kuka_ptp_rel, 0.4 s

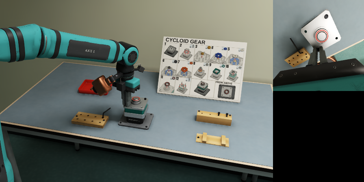R joints 38 0 111 0 69 168, 511 -354 110, 0 0 -100, -44 -90 0, 8. Camera -499 -557 749, 86 14 -49, 15 -99 -1

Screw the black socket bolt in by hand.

PTP_REL {A1 -0.02, A2 0.06, A3 -0.05, A4 -0.05, A5 0.11, A6 0.23}
GRIP(23.5)
